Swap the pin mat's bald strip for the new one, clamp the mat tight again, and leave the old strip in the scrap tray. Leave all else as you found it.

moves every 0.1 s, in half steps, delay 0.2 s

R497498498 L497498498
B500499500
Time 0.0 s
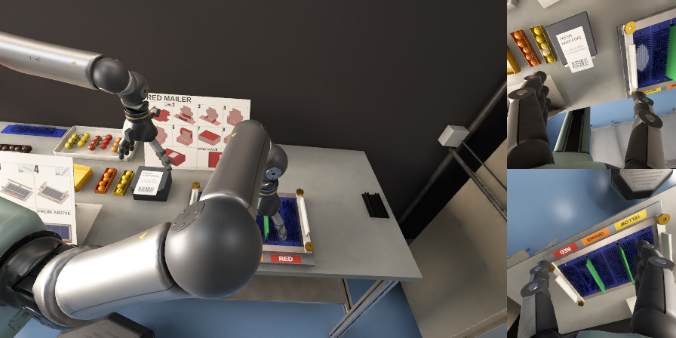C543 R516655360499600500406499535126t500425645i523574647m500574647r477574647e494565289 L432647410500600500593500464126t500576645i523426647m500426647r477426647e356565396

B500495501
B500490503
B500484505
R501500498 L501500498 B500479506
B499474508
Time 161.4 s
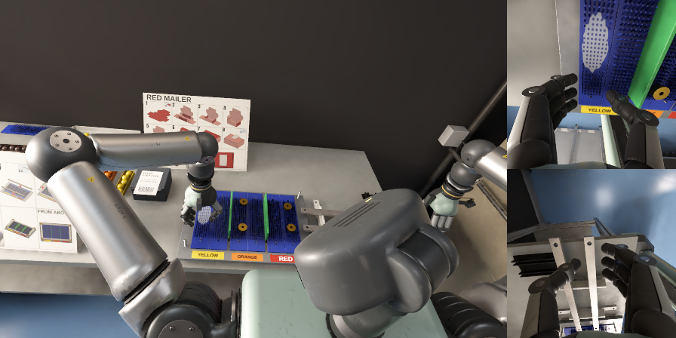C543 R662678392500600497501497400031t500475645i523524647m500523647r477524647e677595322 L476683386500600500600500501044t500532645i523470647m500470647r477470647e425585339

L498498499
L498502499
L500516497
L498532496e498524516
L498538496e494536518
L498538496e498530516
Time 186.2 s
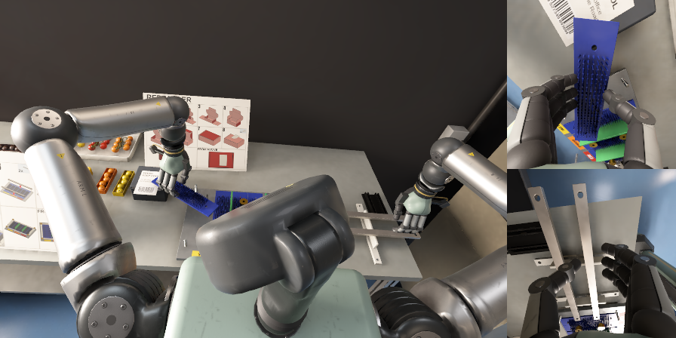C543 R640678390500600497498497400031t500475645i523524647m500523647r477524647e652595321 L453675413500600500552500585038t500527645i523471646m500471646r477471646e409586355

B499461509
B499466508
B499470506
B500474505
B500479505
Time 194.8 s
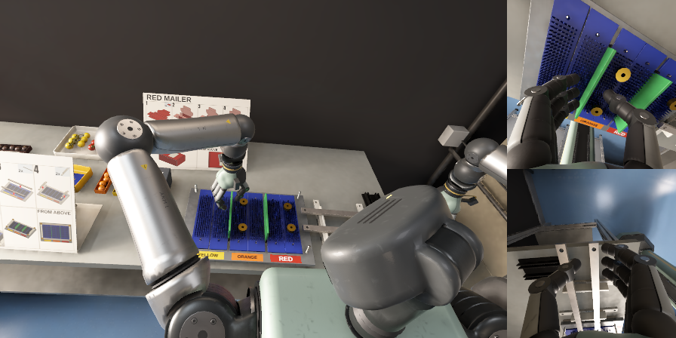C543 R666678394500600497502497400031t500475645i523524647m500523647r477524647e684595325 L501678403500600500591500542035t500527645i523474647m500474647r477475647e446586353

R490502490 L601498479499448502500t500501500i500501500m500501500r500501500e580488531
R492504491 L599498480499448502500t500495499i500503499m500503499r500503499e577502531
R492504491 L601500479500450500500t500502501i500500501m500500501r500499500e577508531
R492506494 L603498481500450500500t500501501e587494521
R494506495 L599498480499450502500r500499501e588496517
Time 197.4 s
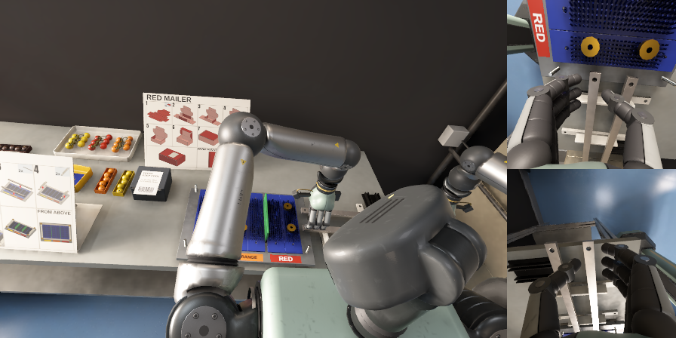C543 R663683391500600497500497400031t500475645i523524647m500523647r477524647e685597325 L567682391500600496499504600031t500525645i523476647m500477647r477476647e500587367

R496538502e493504515 L500538500
R498526499 L498528499
R498510496 L497514498
L498502496
R498498499
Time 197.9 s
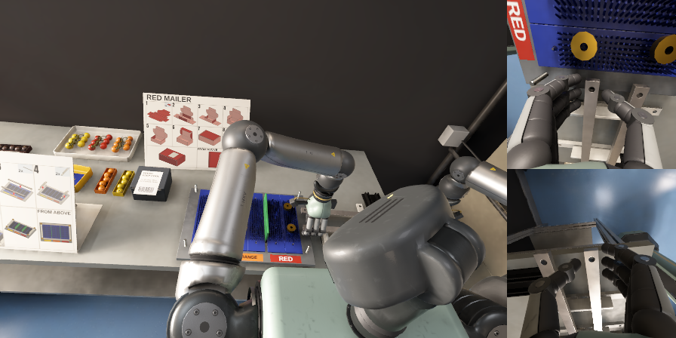C543 R663694392500600496499496400031t500475645i523524647m500523647r477524647e685600327 L568692392500600496500504600031t500525645i523476647m500477647r477476647e502593370

hold
Rt500501500i500498500m500497500r500498500 Lt500498500i500503500m500503500r500502500
Rt500505500i500495500m500494500r500494500 Lt500495500i500506500m500506500r500506500
Li500506500
Rt500505500i500495500m500494500r500494500 Lt500495500i500506500m500506500r500506500
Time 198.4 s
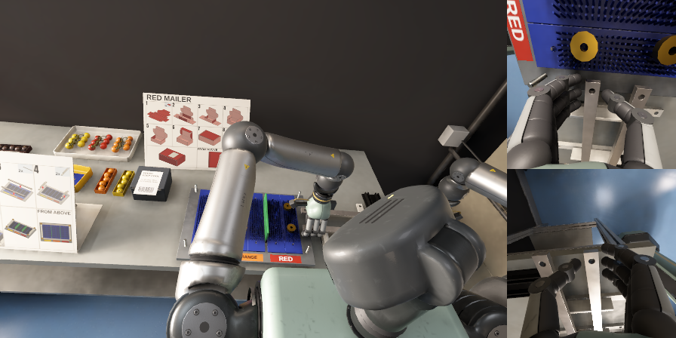C543 R663695392500600497499497400030t500475645i523523647m500522647r477523647e685600327 L568693391500600496500504600029t500524645i523477647m500478647r477477647e502594370

Rt500505500i500495500m500494500r500494500 Lt500495500i500506500m500506500r500506500
Rt500505500i500495500m500494499r500494499 Lt500495500i500506499m500506499r500506499
Rt500499500i500495500m500499499r500499499 Lt500497499i500503499m500503499r500502499
Rt500499500i500495500 Lt500489496i500505498m500506498r500505498
Rt500508497i500497498m500494498r500495498 Lt500482492i500509496m500509496r500508496
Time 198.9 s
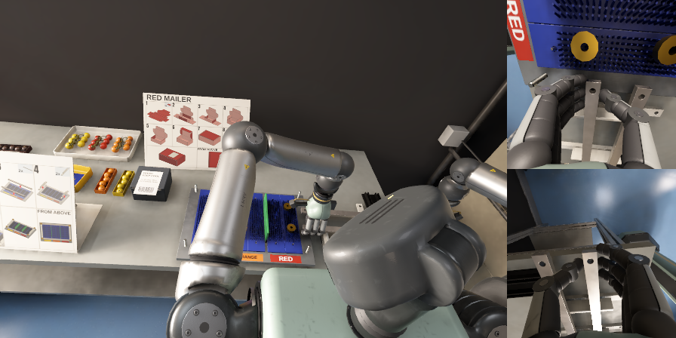C543 R663695392500600497499497400019t500480645i523516647m500516647r477516647e685600327 L568693391500600496500504600019t500520646i523484647m500484648r477484647e502594370

Rt500516494i500495497m500491497r500492497 Lt500480491i500510496m500511496r500510496
R497494498t500517494r500491498 L498496499i500511496m500511496
R497478498t500515495i500495498r500492498 L498480499m500511496r500510497
R495458496t500515494i500494498m500491497 L497460498
R489442494t500517494i500493498m500490497r500490497 L489446494
R479434491t500518492i500492497m500489496r500489496 L478442493
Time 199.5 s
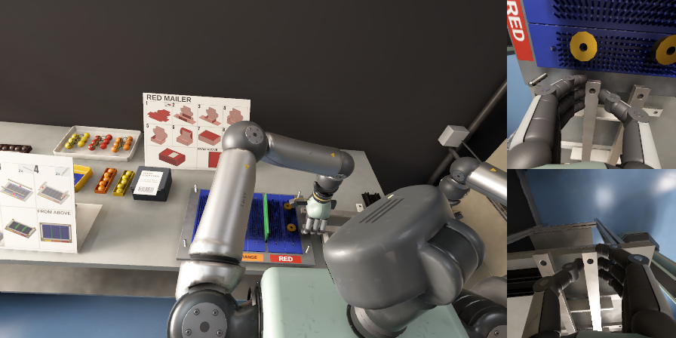C543 R663693392500600497500497400017t500481645i523515646m500515647r477515647e685600327 L568692392500600496500504600017t500519645i523485647m500484647r477484646e502593369

R454452488t500519492i500491497m500488496 L451458488
R427472484 L425478483e433478492
R409488481500500497500e479476524 L407492479e419484491
R397496477e474474531 L397496477e409490488
R394498474e470476535 L394498474
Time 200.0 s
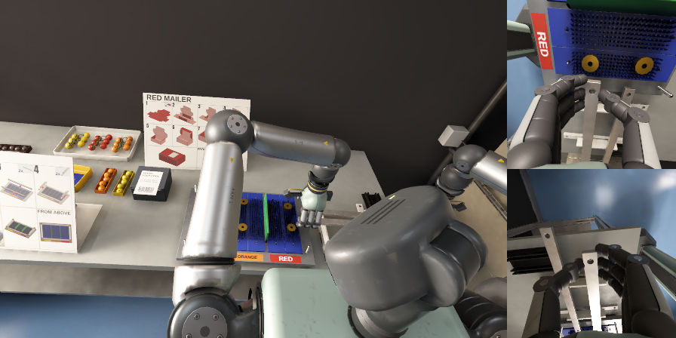C543 R653681390500600497500497400017t500481645i523515646m500515647r477515647e684595326 L558681389500600497500503600017t500519645i523485647m500484647r477484647e491585367

R397498474e468480538 L397498474
R395498475e458476546 L398498475
R395498475500500500500 L397498477499498502500
R395498475 L397498477
R394498477 L397498477
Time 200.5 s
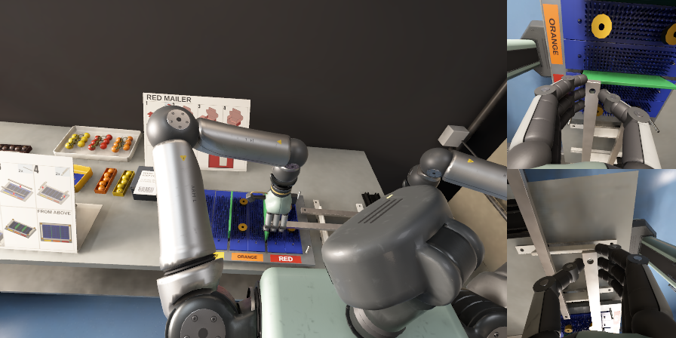C543 R625680384501600497500497400016t500481645i523515646m500515647r477515647e675588336 L530680383500600497500503600017t500519645i523485647m500484647r477484647e464583361

R393498476500500500500e433476555 L398498475500500503500e419504451
R395498475e424476553 L398498475e424506444
R395496475e424480550 L400498476e425512440
R394496477e417484550 L400498476e427518437
R394498477e411488548 L400496476e430522434
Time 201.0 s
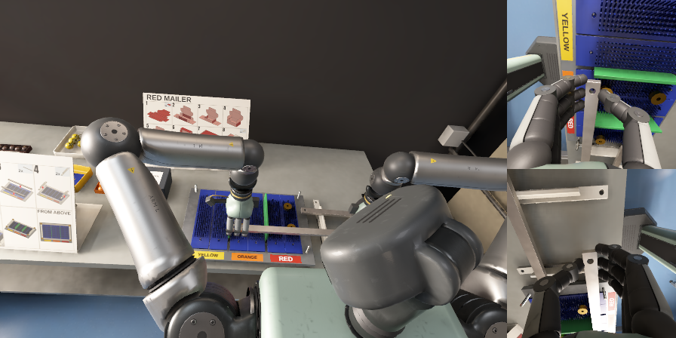C543 R596681377501600497500497400016t500481645i523515646m500515647r477515647e659581349 L502680377500600497500503600017t500519645i523485647m500484647r477484647e440585347

R394500477e409492544 L403498476499498502500e437528431
R406504478 L411502478e448530440
R419510484 L425504483e457528447
R450520490 L453512489
R478526496502500501500 L479518494
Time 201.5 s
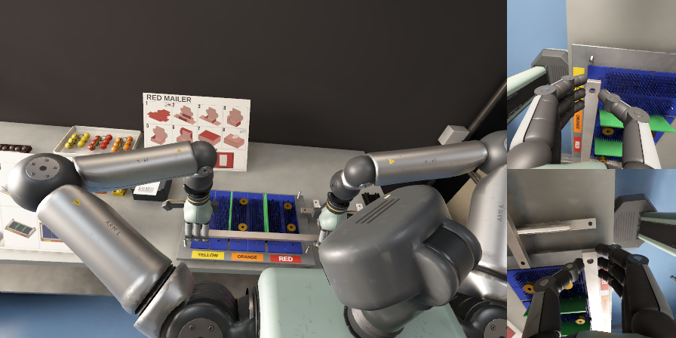C543 R568681371501600496500496400016t500481645i523515646m500515647r477515647e635578361 L474681371500600496499504600017t500519645i523485647m500484647r477484647e420593328

R497518500 L498512499
hold
hold
R503496500500500500500
R502498501
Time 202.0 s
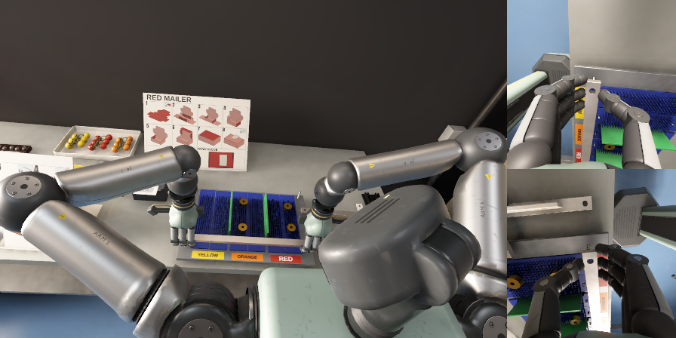C543 R561686369501600496501496400016t500481645i523515646m500515647r477515646e628581365 L467685370499600496499504600017t500519645i523485647m500484647r477484647e416597323

hold
hold
R506500502 L509500502
R508504503 L510502503
R506506505 L508504503
